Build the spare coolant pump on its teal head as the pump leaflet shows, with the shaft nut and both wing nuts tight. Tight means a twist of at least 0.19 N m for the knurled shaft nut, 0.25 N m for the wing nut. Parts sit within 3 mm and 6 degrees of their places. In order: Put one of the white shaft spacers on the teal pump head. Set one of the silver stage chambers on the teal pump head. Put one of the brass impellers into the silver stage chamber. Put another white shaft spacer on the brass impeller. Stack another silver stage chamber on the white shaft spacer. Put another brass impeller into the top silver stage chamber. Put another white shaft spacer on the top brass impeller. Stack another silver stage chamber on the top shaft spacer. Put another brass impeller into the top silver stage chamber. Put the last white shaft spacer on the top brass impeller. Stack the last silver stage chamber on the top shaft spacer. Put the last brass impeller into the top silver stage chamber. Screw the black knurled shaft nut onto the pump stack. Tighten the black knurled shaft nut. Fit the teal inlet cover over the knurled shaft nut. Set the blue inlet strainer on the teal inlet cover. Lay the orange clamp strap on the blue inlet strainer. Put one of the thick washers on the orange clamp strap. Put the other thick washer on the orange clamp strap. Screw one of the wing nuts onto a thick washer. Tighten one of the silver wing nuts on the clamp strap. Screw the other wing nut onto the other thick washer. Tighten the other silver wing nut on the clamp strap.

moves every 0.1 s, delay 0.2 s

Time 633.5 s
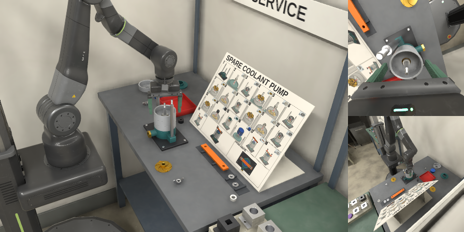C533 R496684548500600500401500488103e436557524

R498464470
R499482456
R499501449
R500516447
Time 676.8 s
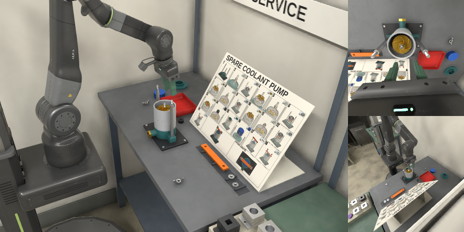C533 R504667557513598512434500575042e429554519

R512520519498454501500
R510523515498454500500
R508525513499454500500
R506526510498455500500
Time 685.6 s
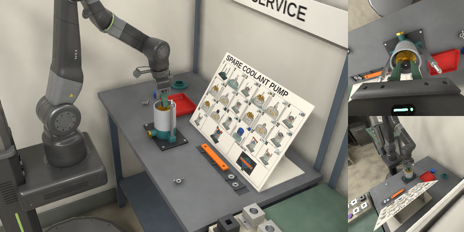C533 R496677548511599501497500600025e430554520

R499501498500553500500
R498501498500553500500
R498501498500553500500
R499501499500553500500
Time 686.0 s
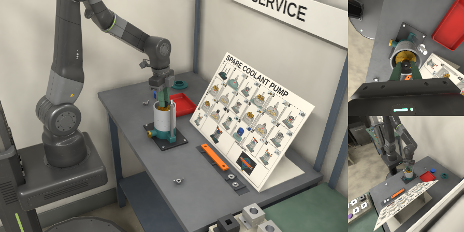C533 R496677548508599493569500572025e432555523

R499501499500553500500
R499501499500554500500
R499501499500552500500
R499500499500545500500
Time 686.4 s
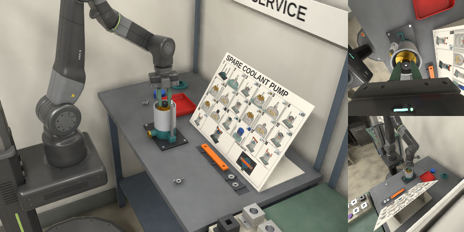C533 R496678548500599489600500502025e435557525

R499500499500535500500
R499500499500520500500
hold
hold
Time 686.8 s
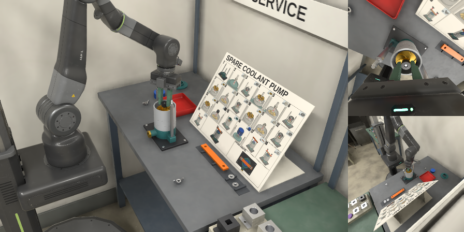C533 R495678548494599491584500445025e436557525

R499500499500500500514
R499500499500500500509
hold
hold
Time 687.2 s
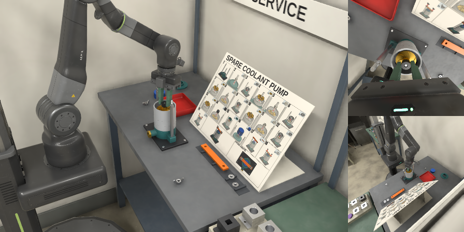C533 R495678548494599491582500443025e436557525

hold
hold
R500500499501499499500
R500501500505492497500
R500501500509482495500
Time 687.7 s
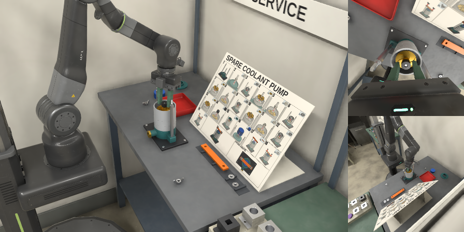C533 R495678547494599491582500443034e436557525

R499500500507466497500
R499499499503452499500
R500500500501446500500
R500500500500445500500
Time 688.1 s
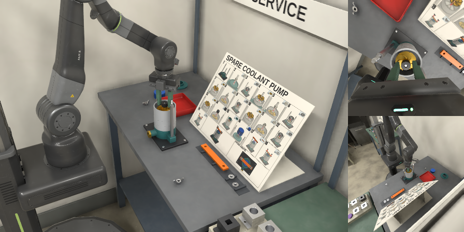C533 R496678548500600500598500478034e434556522

R500500500500445500500
R499500499500444500500
R499500499500444500500
R499499499500445500500
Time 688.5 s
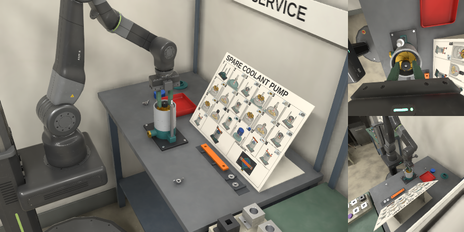C533 R496678548500600500582500557034e434556522

R500499500500445500500
R500499500500444500500
R500500500500444500500
R500500499500445500500
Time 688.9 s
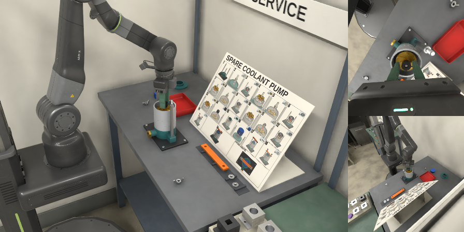C533 R496678548500600500512500599034e434556522

R499500499500445500500
R499499500500444500500
R499499500500444500500
R500500500500444500500
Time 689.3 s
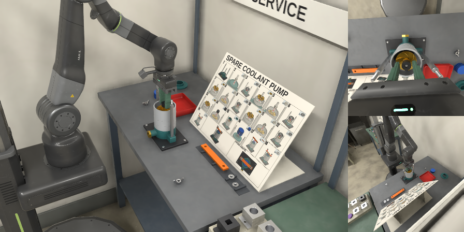C533 R496678548500600500435500576034e434556522

R500500500500445500500
R499500500500445499500
R499499499500444499500
R499499499500444500500
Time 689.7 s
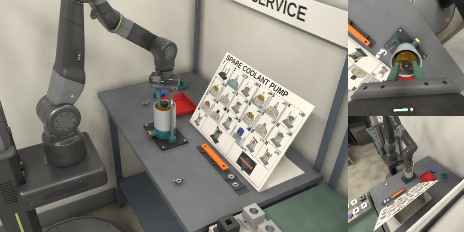C533 R496678548500600500400500502034e434556522

R500499499500445500500
R500500499500446500500
R499499499500452500500
R499499500500461500500
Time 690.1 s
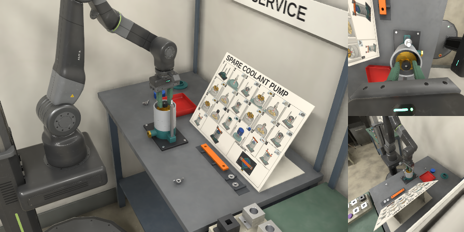C533 R496678548500600500431500427034e434556522

R499500500500477500500
hold
hold
hold
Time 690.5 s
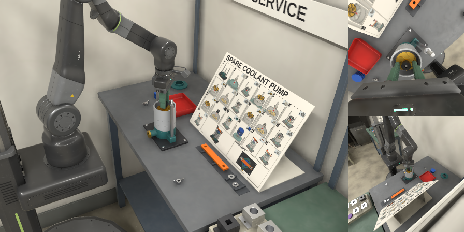C533 R496678548500600500472500404034e434556522

R500499499500500500466
hold
hold
hold
hold
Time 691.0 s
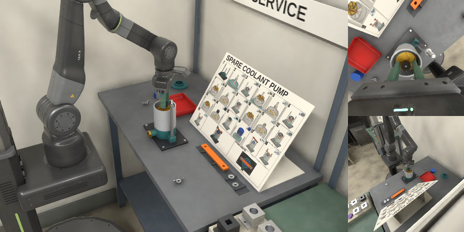C533 R496678548500600500472500404024e434556522

hold
R499500500500508500500
R499500500500520500500
R499500500500534500500
R499500500500547500500
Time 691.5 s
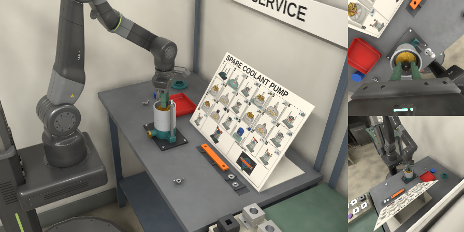C533 R496678548500600500464500407023e434556522

R499500500500554500500
R499500500500555500500
R499500500500555500500
R499500501500556500500
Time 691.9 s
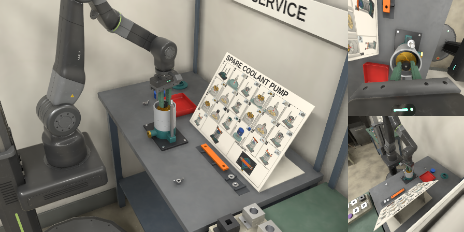C533 R496678548500600500412500452023e434556522

R500500501500556500500
R500500501500556500500
R500500500500556500500
R500500500500555500500
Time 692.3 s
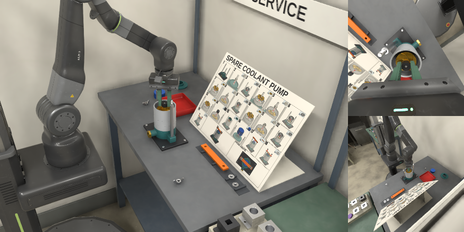C533 R496678548500600500406500534023e434556522

R501499500500555500500
R501499500500556500500
R501499499500556500500
R501499499500556500500
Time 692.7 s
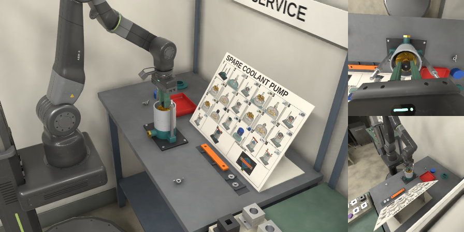C533 R495678548500600500462500592023e434556522

R501499499500556500500
R501499499500555500500
R501499498500555500500
R501499498500556500500
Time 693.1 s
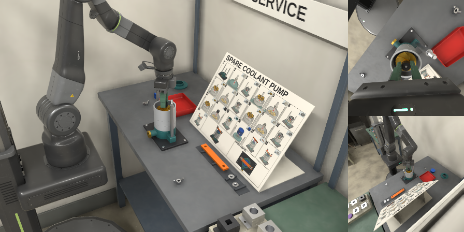C533 R495678548500600500543500590023e434556522

R501499498500556500500
R501499498500556500500
R501499497500555500500
R500499497500555500500
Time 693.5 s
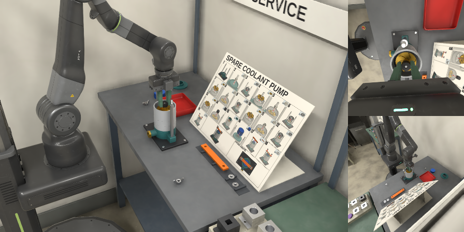C533 R496678548500600500596500528023e434556522

R500499497500551500500
R500499497500543500500
R499499497500529500500
R499499497500513500500
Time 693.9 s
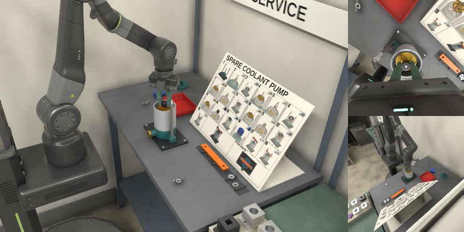C533 R496678548500600500588500453023e434556522

hold
hold
R499499497500500500515
R499499497500500500511
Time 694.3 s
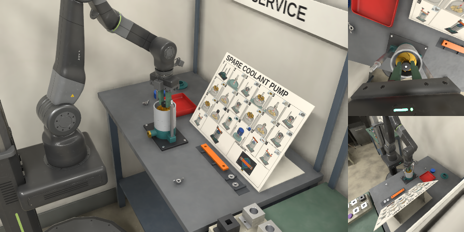C533 R496678548500600500577500436023e434556522

hold
hold
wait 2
R500499500500497500500
R500499500500486500500
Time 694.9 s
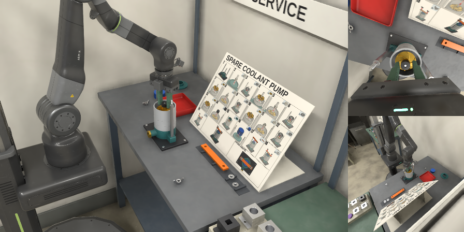C533 R496678547500600500577500437034e434556522

R499499500500473500500
R499500500500459500500
R499500500500449500500
R500499500500445500500
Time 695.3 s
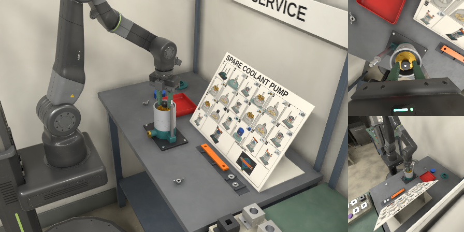C533 R496678548500600500592500461034e434556522

R500499500500444500500
R499500499500445500500
R499500499500445500500
R499500499500444500500
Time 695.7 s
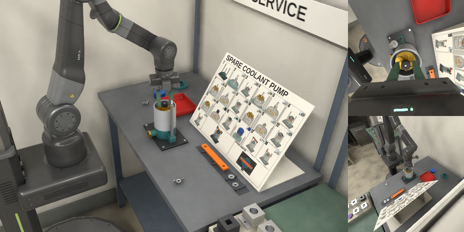C533 R496678548500600500591500541034e434556522

R500499500500444500500
R500500500500445500500
R499500500500445500500
R499500499500444500500
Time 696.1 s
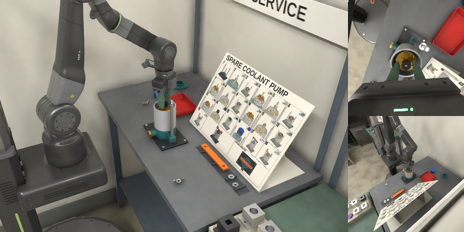C533 R496678548500600500530500595034e434556522

R499499499500444500500
R500499499500445500500
R500499500500445500500
R499499500500444500500
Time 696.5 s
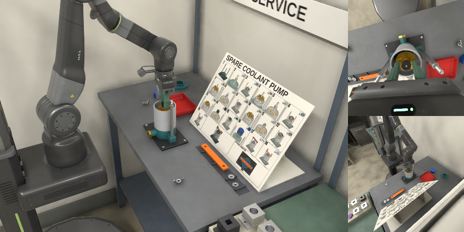C533 R496678548500600500450500586034e434556522

R499500499500444500500
R499500499500444499500
R499500499500445499500
R499499499500445500500
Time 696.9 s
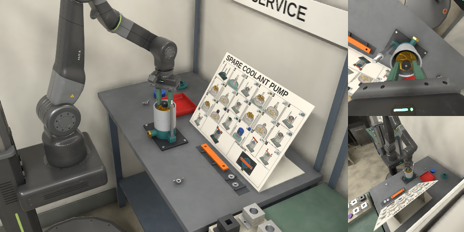C533 R496678548500600500402500520034e434556522

R500499500500446500500
R500500500500452500500
R500500500500461500500
R500499499500477500500
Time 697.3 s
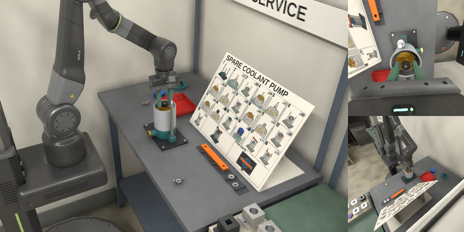C533 R496678548500600500418500443034e434556522

R499499499
hold
hold
R500500500500500500466
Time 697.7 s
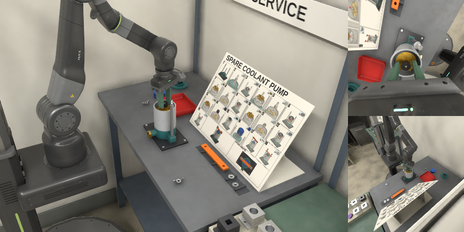C533 R496678548500600500437500422034e434556522

hold
hold
hold
hold
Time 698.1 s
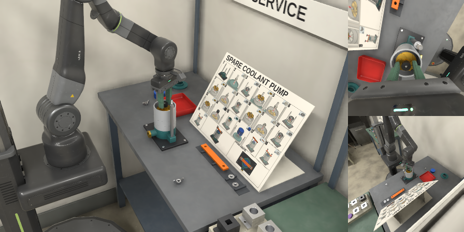C533 R496678548500600500437500422024e434556522

hold
R499499499500503500500
R499499499500514500500
R499499500500527500500
R499499500500541500500
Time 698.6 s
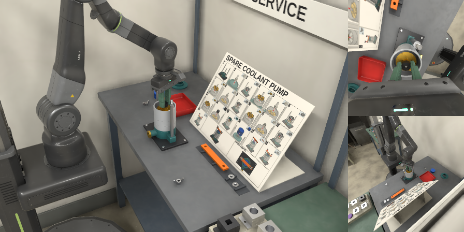C533 R496678548500600500431500428023e434556522

R499499500500551499500
R499499500500555499500
R499499500500555500500
R500499500500555500500
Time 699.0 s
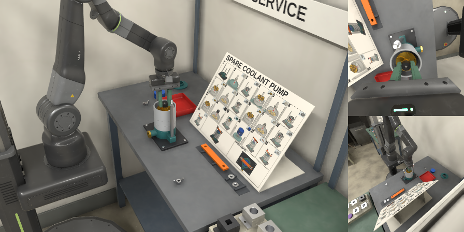C533 R496678548500600500400500491023e434556522

R500499500500556500500
R500499500500556500500
R500499500500555500500
R500499500500555500500
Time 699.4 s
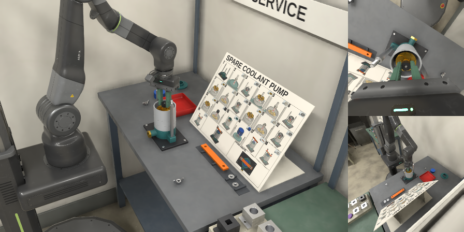C533 R495678548500600500426500568023e434556522

R501499499500556500500
R501499499500556500500
R501499499500556499500
R501499499500556499500
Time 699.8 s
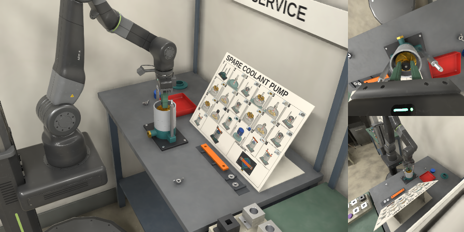C533 R495678548500600500501500600023e434556522

R501499498500556500500
R501499498500555500500
R501499498500555500500
R501499498500556500500
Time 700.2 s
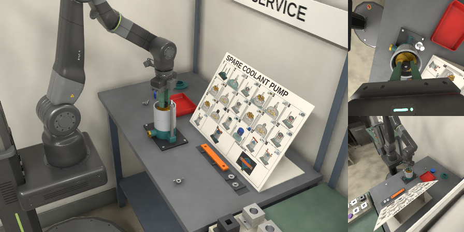C533 R495679548500600500575500567023e434556522

R501498498499556500500
R500498497499556500500
R500498498500554500500
R500498498500548500500
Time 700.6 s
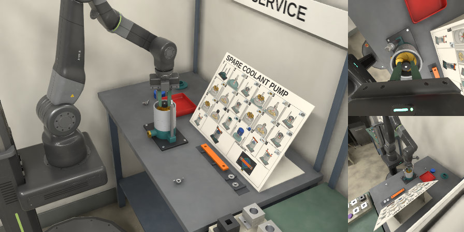C533 R496679548500600500599500489023e434556522

R500498498500539500500
R500498498500523500500
hold
hold
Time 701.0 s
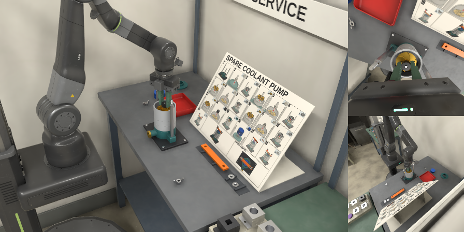C533 R496679548500600500578500437023e434556522

hold
R499498498500499500514
R499498498500499500511
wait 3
R500499499500500500500
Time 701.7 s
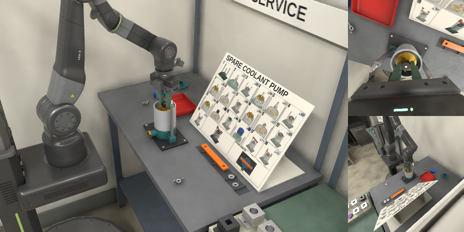C533 R496678548500600500577500437038e434556522

R500500500500493500500
R499500500500480500500
R499499499500465500500
R499499499500453500500
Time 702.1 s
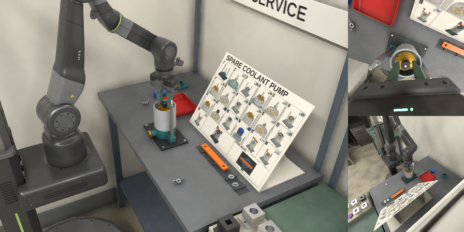C533 R496678548500600500585500448034e434556522

R499500500500447500500
R499500500500445500500
R499500499500444500500
R500499499500444500500
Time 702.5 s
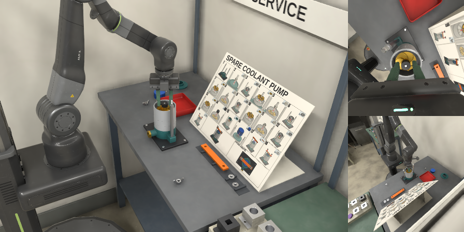C533 R496678548500600500598500521034e434556522

R500499500500445500500
R499499500500445500500
R499500500500444500500
R499500500500444500500
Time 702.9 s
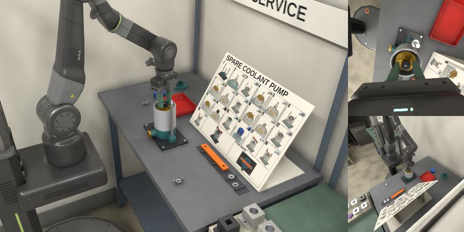C533 R496678548500600500550500587034e434556522

R500500500500444500500
R499499499500445500500
R499499499500445500500
R499499499500444500500
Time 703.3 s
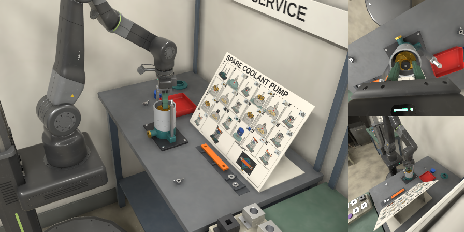C533 R496678548500600500469500595034e434556522

R500500500500444500500
R500500500500445500500
R500499499500445500500
R500499499500444500500
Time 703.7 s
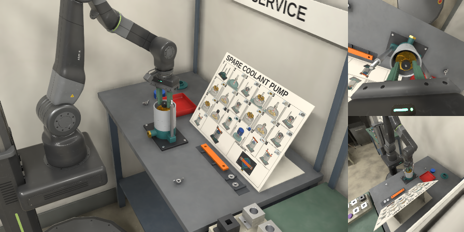C533 R496678548500600500409500541034e434556522

R499500499500444500500
R499500499500445500500
R499500499500449500500
R499499499500456500500
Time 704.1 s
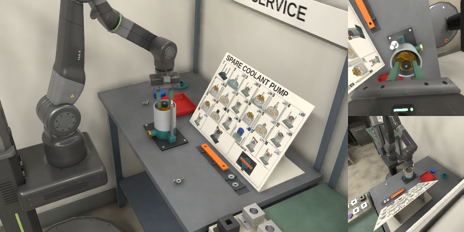C533 R496678548500600500409500459034e434556522

R499499499500469500500
R499499500500486499500
R500500500
R500500500500500500500
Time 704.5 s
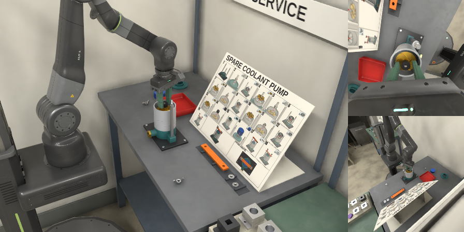C533 R496678548500600500437500423034e434556522

hold
hold
R499499499500500500466
hold
hold
